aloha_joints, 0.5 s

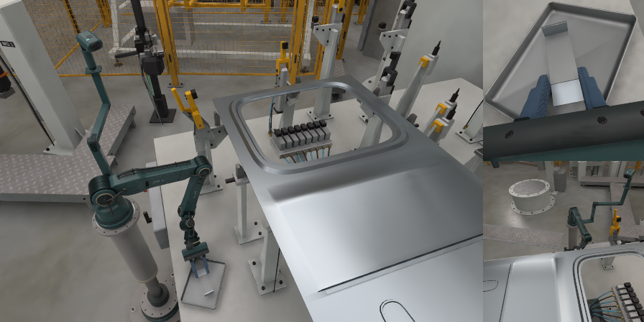R joints -9 93 117 56 -15 116, 269 -187 20, 7 -80 -60, -100 -10 0, 39. Camera 278 -788 1237, 21 69 -69, 95 -30 -1
[-0.154, 1.619, 2.042, 0.977, -0.255, 2.027, 0.36]

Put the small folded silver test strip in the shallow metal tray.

[-0.149, 1.613, 2.049, 0.972, -0.263, 2.025, 0.52]
